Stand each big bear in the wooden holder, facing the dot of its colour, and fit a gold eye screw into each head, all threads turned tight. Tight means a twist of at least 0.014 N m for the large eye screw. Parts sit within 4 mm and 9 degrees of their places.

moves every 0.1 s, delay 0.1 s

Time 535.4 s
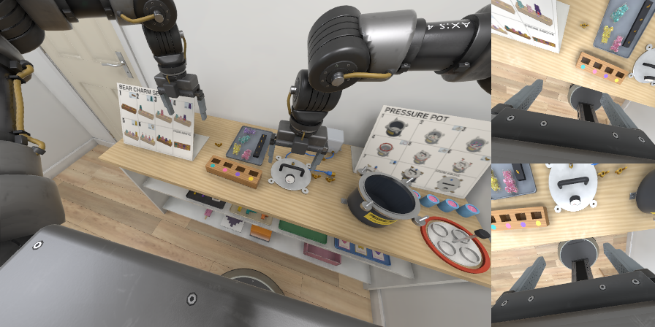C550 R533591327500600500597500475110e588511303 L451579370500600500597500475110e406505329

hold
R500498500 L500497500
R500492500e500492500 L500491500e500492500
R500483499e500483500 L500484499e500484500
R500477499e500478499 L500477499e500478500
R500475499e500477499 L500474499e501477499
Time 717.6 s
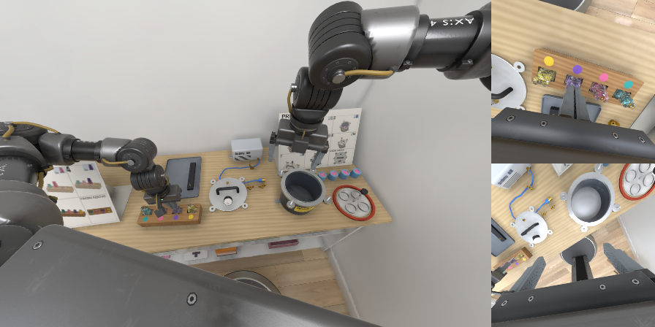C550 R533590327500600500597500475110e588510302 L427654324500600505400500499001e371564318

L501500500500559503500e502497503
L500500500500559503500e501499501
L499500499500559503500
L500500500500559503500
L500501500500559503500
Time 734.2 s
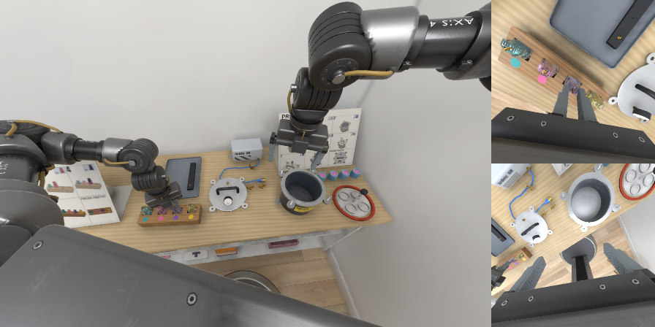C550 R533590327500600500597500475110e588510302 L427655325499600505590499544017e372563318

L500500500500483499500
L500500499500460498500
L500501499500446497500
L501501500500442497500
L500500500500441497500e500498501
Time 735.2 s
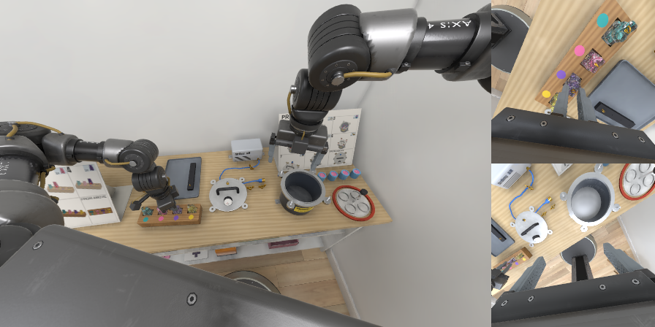C550 R533590327500600500597500475110e588510303 L427656325500600505443496582017e371564318

L500500500500441497500
L500500500500441497500
L500499500501441497500e500498500
L500500500501442497500e500498501
L501500500500442497500e500499501
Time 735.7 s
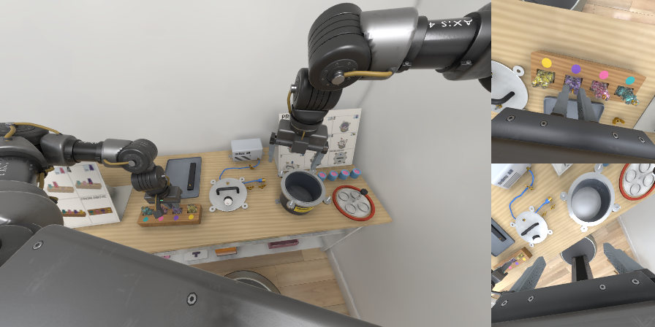C550 R533590327500600500597500475110e588510303 L426655324500600505401501486017e371564318

L501500499500441497500
L500499500500441497500
L500500500500441497500
L500500501500441497500
L500500500500441497500e501498501
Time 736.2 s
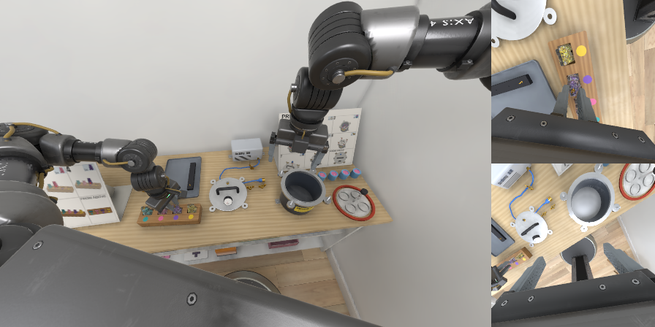C550 R533590327500600500597500475110e588510303 L427655324500600506468506405017e371564317

L500500500500441497500e501497502
L500500500500441497500
L500500499500441497500
L500499499500441497500
L500500500500441497500
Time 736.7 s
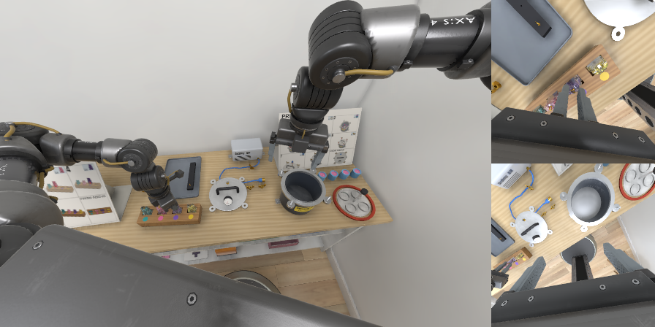C550 R533589327500600500597500475110e588510302 L427655324499600506570505429017e371564318

L500500500500441497500e501498501
L501500500500456498500
L501499501500480499500
L500500500
hold
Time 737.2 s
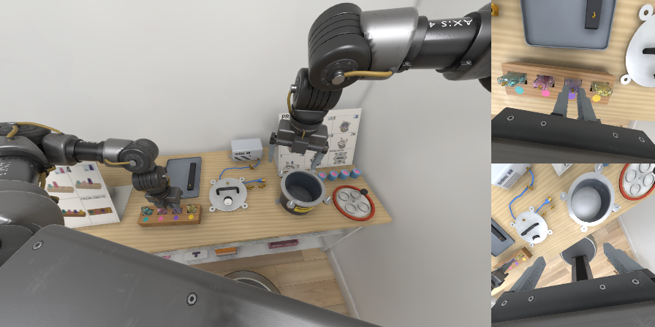C550 R533590327500600500597500475110e588510303 L427655325499600505600501495017e371564318

L500500500501500500483
L500499500
hold
hold
hold
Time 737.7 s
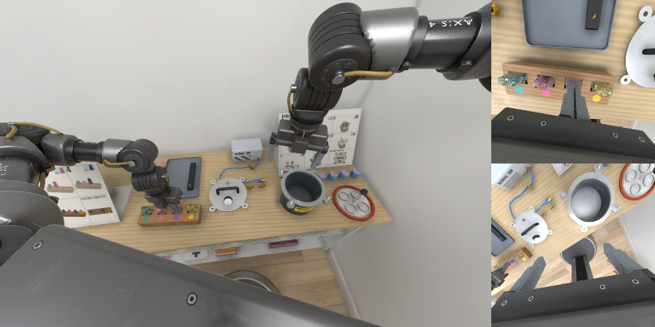C550 R533590327500600500597500475110e588510303 L427655325499600506600501495001e371564318

hold
hold
L500500500500515501500
L501500500499537502500
L501500499499551503500
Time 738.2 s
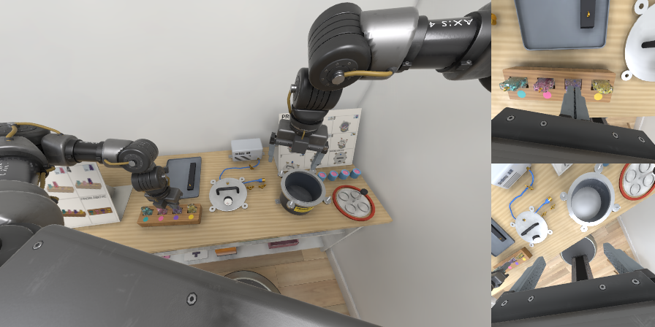C550 R533590327500600500597500475110e588510303 L427655325499600506598502479001e371564318

L500500499500556503500
L500500500500556502500e499498499
L500500500500556503500e500497501
L500500500500556503500e500498500
L500500499500556503500
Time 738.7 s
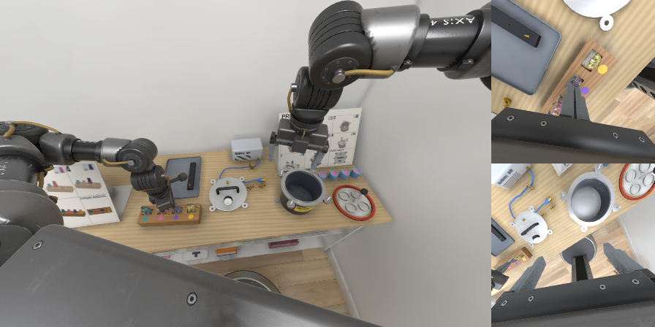C550 R533589327500600500597500475110e588510303 L427655324500600506531506405001e371564318

L500500500500555503500
L500500500500555503500
L500500500500556503500
L500500500500556503500e501498501
L500500500500555503500e501497502
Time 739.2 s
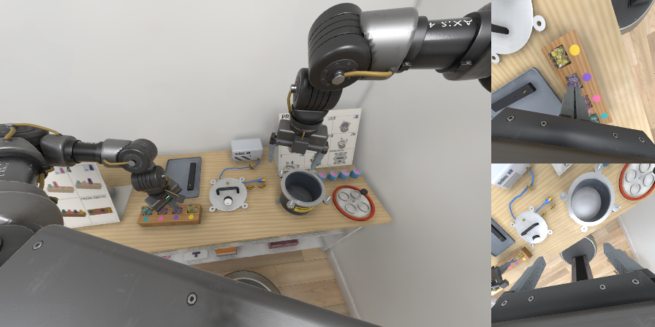C550 R533590327500600500597500475110e588510303 L427655324500600506433504426001e371565317

L500500500500556503500e500499501
L500500500500556503500
L500500500500556503500
L500500500500556503500
L500500500500556503500e501498501
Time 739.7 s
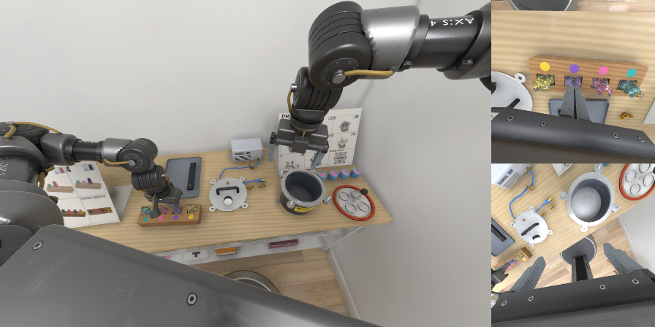C550 R533590327500600500597500475110e588510302 L427655325500600505402499521001e371564318

L500500500500555503500e501497502
L500500500500555503500
L500500499500547502500
L500500500500535501500
L500500500500527501500
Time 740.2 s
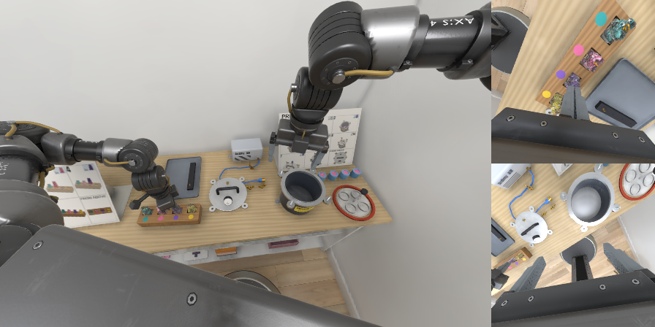C550 R533590327500600500597500475110e588510302 L427655325500600505455496589001e371564318

L500499500500525502500
L500499500500525502500
L501500500500525501500
L500500500500524501500
L500500500500524501500e501497501
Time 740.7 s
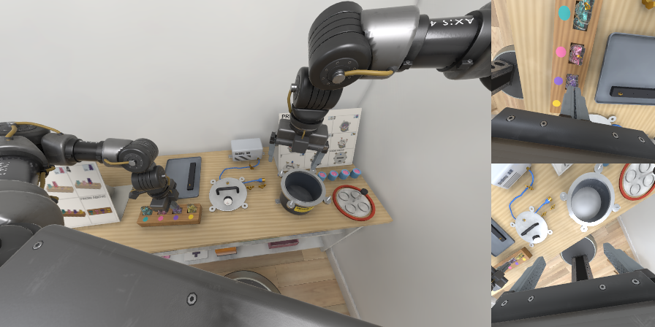C550 R533590327500600500597500475110e588510302 L427655325500600505507495600001e371564318

L500500500500525501500
L500500500500499500500
hold
hold
hold
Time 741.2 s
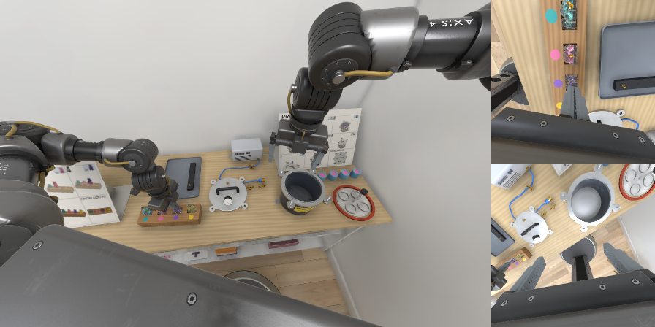C550 R533590327500600500597500475110e588510303 L427655325500600505520495598001e371564318

hold
L500500499500500500516
hold
hold
hold
hold
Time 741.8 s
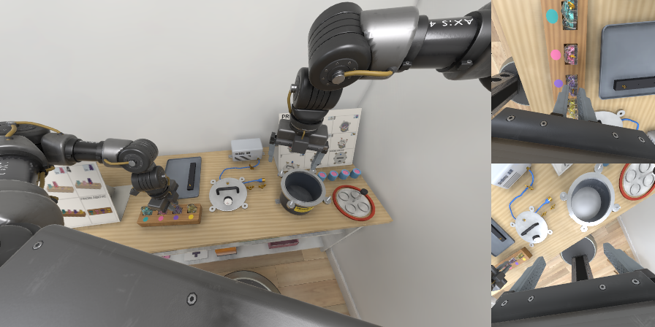C550 R533590327500600500597500475110e588510303 L427655325500600505520495598017e371564318

hold
L501490500
L502481500500498499500e500484502
L503479507498485495500e493480496
L504481517495470491500
L504490527494460489500
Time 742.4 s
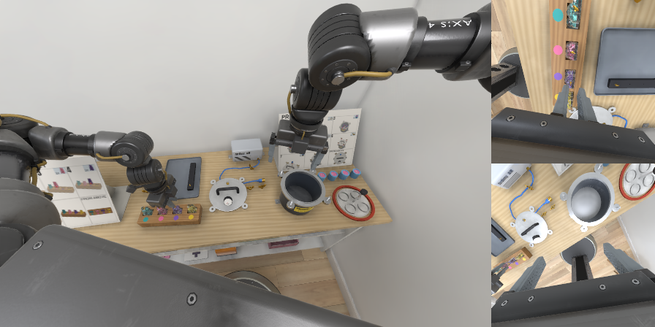C550 R533590327499600500597500475110e588510303 L427648327504600503504497600017e370559318

L505501535496456490500
L504510539496453493500
L504515540496452496500
L504518538496453499500e518508517
L504518535496454502500
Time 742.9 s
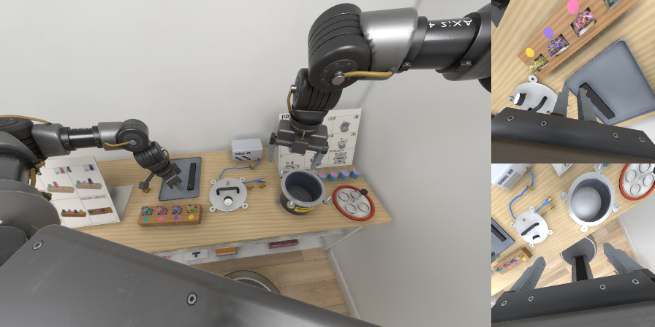C550 R533590327500600500597500475110e588510303 L430652346515599503427509568017e369560317

L503517530496457504500
L503517523496462506500
L502514517496470506500
L501512511497476505500
L500510506498482504500
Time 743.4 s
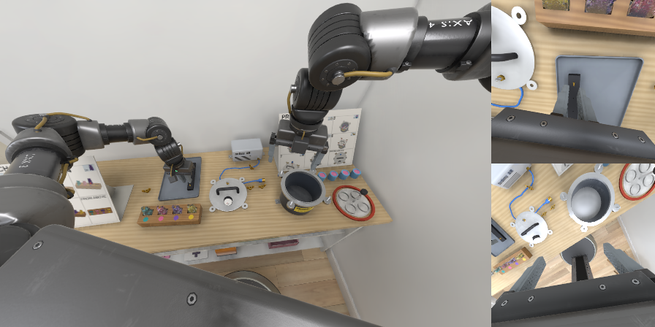C550 R533590327500600500597500475110e588510302 L431660359505600502400504505017e382565327

L500508503498487503500
L500504501499493502500
hold
hold
hold
hold
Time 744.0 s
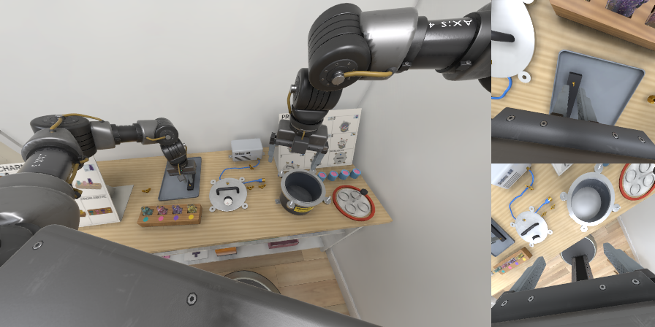C550 R533590327500600500597500475110e588510303 L431663361500600500401500488017e387567330

L500503499
L499507499500501500500
L499510498
L500510497
L500510498
L500509499
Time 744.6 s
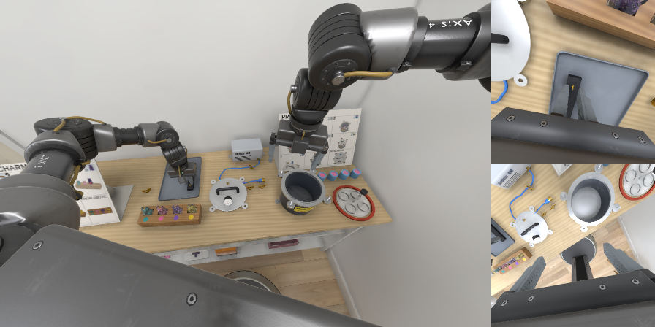C550 R533590327500600500597500475110e588510303 L431667360500600500401500489017e387569330

L501507500
L501504500
L500502499
hold
L500500500499500500500
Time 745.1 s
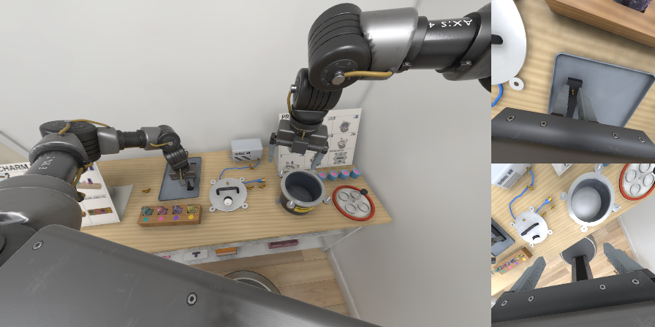C550 R533590327500600500597500475110e588510303 L431670359500600500401500489017e388571329

hold
hold
L500500500500500500483
hold
hold
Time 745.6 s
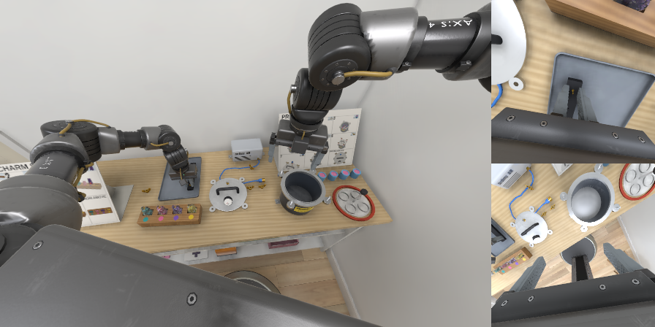C550 R533590327500600500597500475110e588510303 L431670360500600499401500489016e388571330

hold
hold
hold
L500491499500497499500
L500482498500492498500
L503480495500479496500e488489495
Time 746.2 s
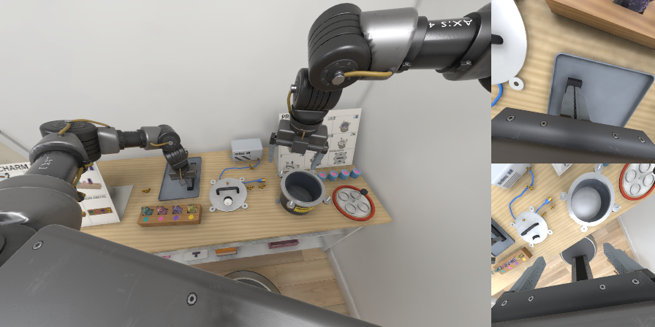C550 R533590327500600500597500475110e588510302 L431669359501600499401501487001e387571329

L505482491499466494500
L507483487498458493500
L508484484497454493500
L509487482496453494500
L509488481495453495500
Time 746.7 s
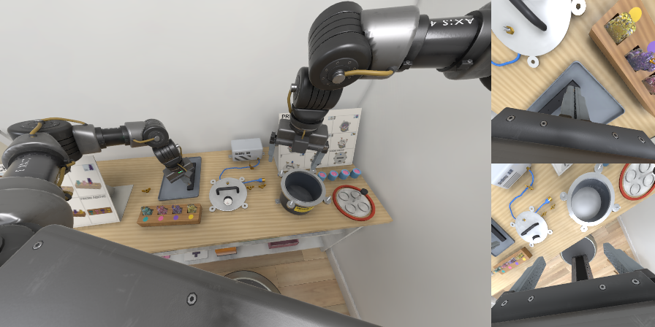C550 R533590327500600500597500475110e588510302 L434659354511599501428509432001e379567324

L509488481495454496500
L509487482495455497500e493496495
L509488481494457498500e496495498
L508489480494458499500e499497500
L507490480495459500500e502499502
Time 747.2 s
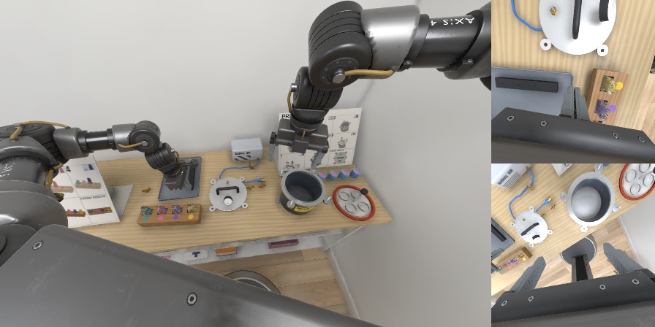C550 R533589327500600500597500475110e588510302 L439652344515599505505504400001e374566320

L506492480496460501500e505495506
L505494480496462501500e509488510
L505496480496463502500e513484515
L504499480496466503500e518486517
L502502482497470504500e520489517
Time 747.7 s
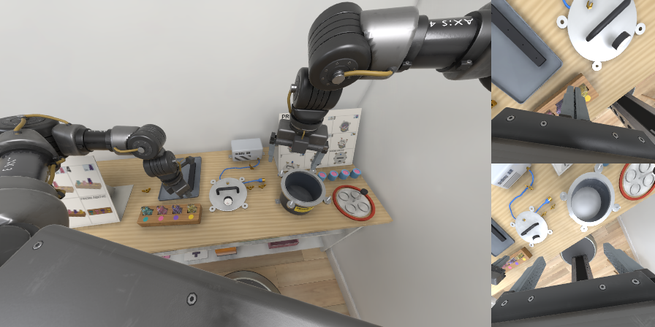C550 R533590327500600500597500475110e588510303 L442648333510599507571498429001e377562324

L501505485497474504500e520491516
L501506488498479503500e519492514
L500505492499485503500e515494511
L499504495499489502500e511495507
L499503497499494501500e505498503
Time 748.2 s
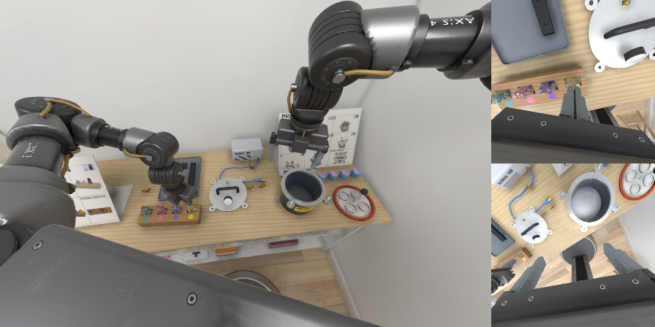C550 R533590327500600500597500475110e588510302 L442650326500600506594501467001e387558332

hold
L500500500500500500500
L500500500
hold
hold
L501501500
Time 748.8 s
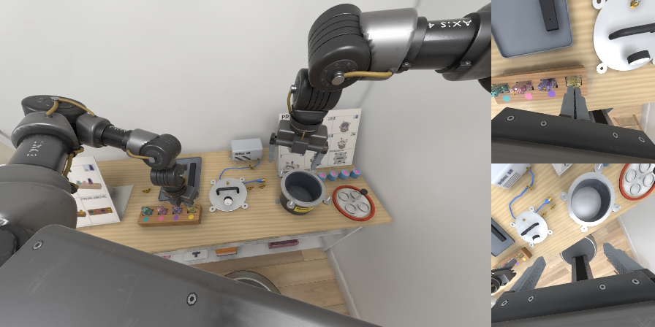C550 R533590327500600500597500475110e588510303 L442652325499600505596502472001e389557333

L501503500
L501505500
L501505500
L501504500
L501504500
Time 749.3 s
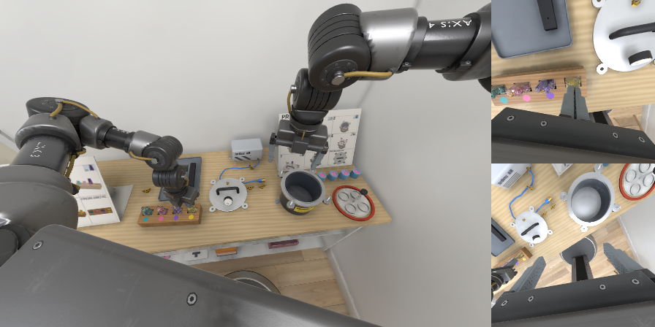C550 R533590327500600500597500475110e588510303 L443654325499600505596502472001e389559333

L500504501
L500505501
L500504500
L500500500
L500500500
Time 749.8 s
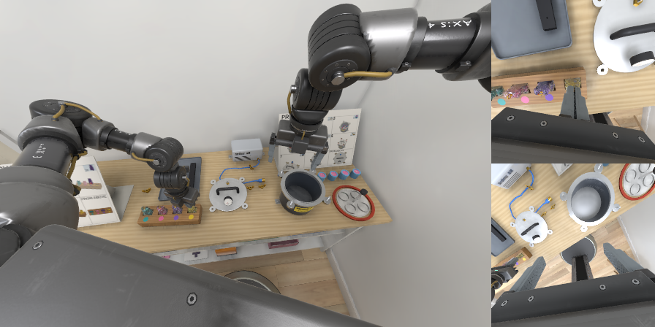C550 R533590327500600500597500475110e588510303 L443655326499600505596502472001e389560333

hold
hold
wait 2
L500498499
L500497499
hold
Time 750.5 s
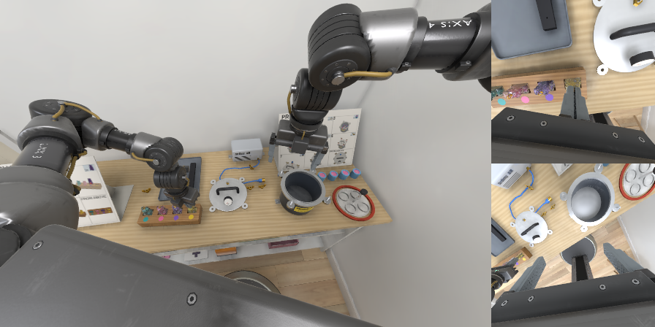C550 R533590327500600500597500475110e588510303 L443655325499600505596502472001e389560333

hold
hold
hold
hold
L500501500500524501500
L501502500500549503500
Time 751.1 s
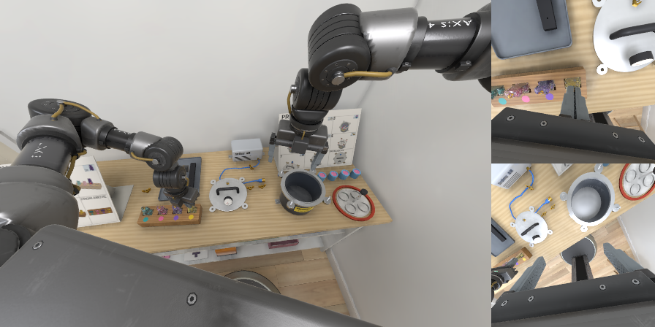C550 R533590327500600500597500475110e588510303 L443654325499600505595502467001e389560333

L500502500500558503500
L500501500499559503500e501498501
L500500500499559503500e502497501
L500500500500559503500e501499500
L500500500500559503500
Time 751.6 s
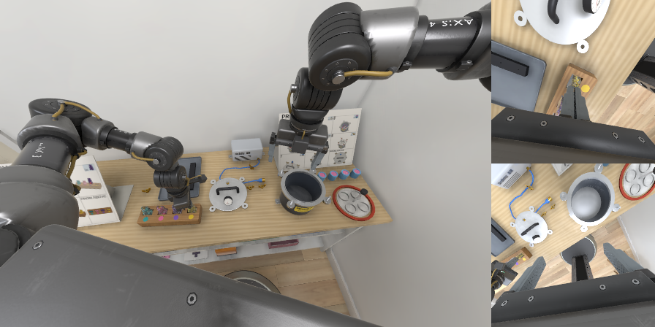C550 R533590327500600500597500475110e588510303 L443655325499600505516505401001e389560333

L500501500500559503500
L500500500500558503500e501499501
L500500500500559503500e501498501
L500500500500559503500e500499500
L500500500500559503500
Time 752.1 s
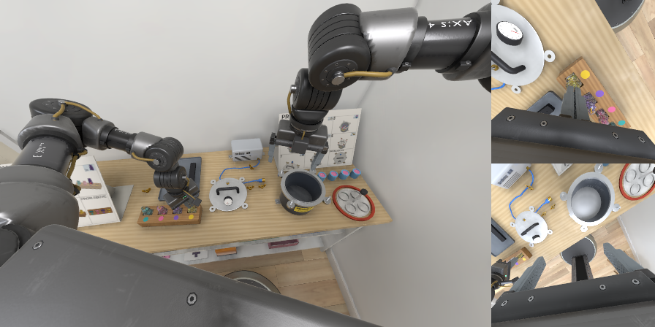C550 R533590327500600500597500475110e588510303 L442655325500600505419503442001e390560333

L500500500500559503500
L500500499500559503500e500499501
L500500499500559502500e500498500
L501500500500559502500e499499499
L501500500500559503500
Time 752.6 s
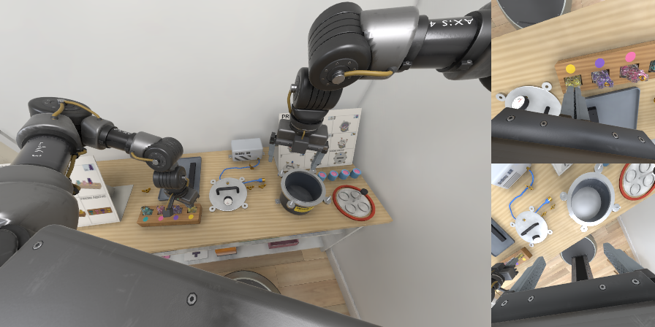C550 R533589327500600500597500475110e588510303 L442654325500600505412498547001e390558333

L501501501500558503500
L500501500500558503500
L500500500500559502500e499499499
L500500500500560502500e500497499
L500500500500559503500
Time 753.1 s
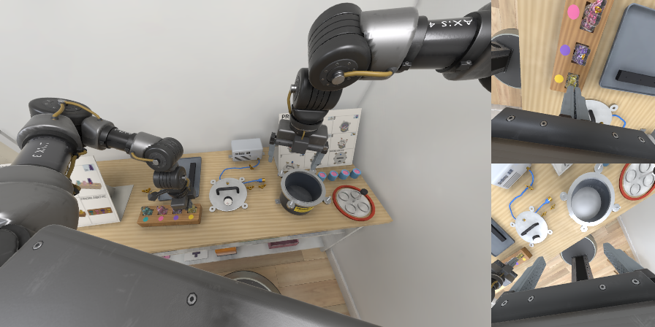C550 R533590327500600500597500475110e588510303 L442654326500600505502495600001e390559333

L501501500500559503500
L501501499499559503500
L500500499499560503500e500499500
L500500500500555502500e500498499
L500500500500534501500
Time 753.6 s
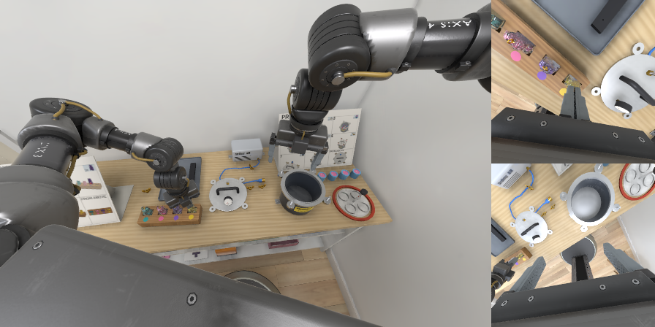C550 R533590327500600500597500475110e588510303 L443655326499600505590499543001e390559333

L500500499500512501500
hold
hold
L500500500499500500516
hold
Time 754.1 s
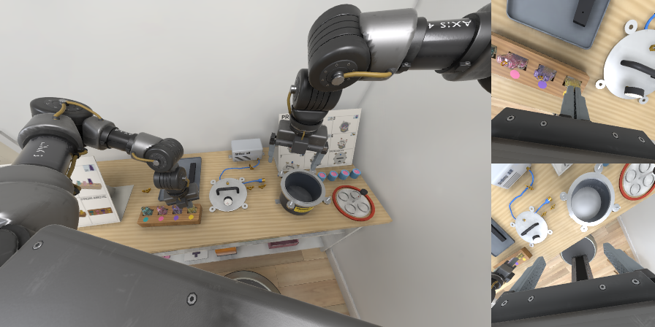C550 R533590327500600500597500475110e588510303 L443655325499600505597500524001e390559333

hold
hold
L500500500500496500500
L500500500500476499500
L500499499501454497500
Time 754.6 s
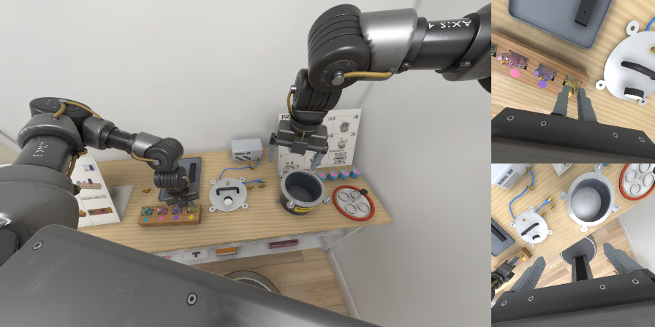C550 R533590327500600500597500475110e588510303 L443655325499600504595500530017e390559333

L500499499501444497500e499499500
L500500500500442497500e501498501
L500500500500442497500e500499500
L500499500500442497500e499499500
L500498500500442497500
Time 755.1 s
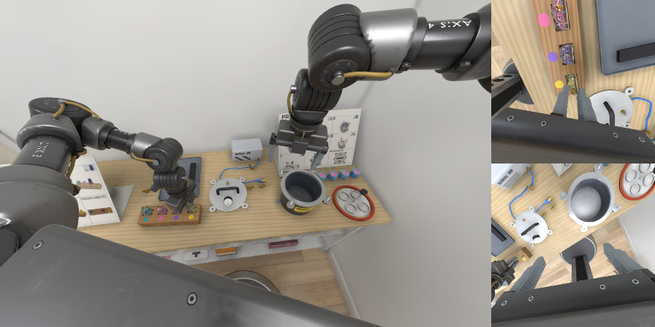C550 R533590327500600500597500475110e588511303 L442655325500600505522496597017e389559333

L500499500500442497500
L501499500501442497500
L500500500501442497500
L500500500500443497500e501499500
L500500500500446497500e502497501
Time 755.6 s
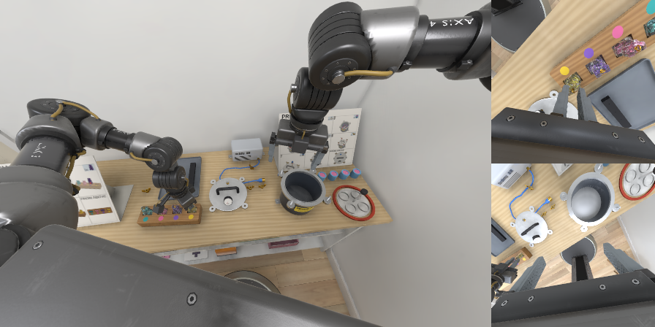C550 R533590327500600500597500475110e588510303 L442654325501600505423497564017e389559333

L500500500500466499500
hold
hold
hold
L501500500500500500483
hold
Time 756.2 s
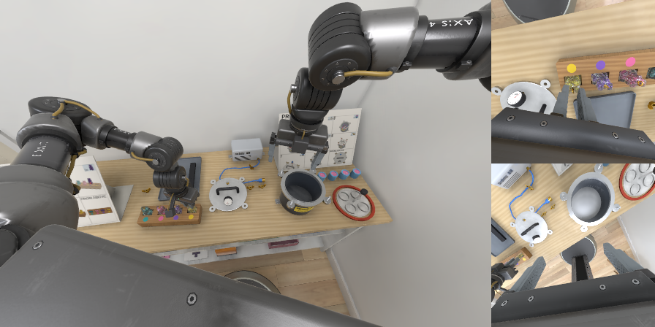C550 R533590327500600500597500475110e588510303 L442655325500600505404498528017e390559333

hold
hold
L500500499500513500500
L499500499500536501500
L499500499500553503500
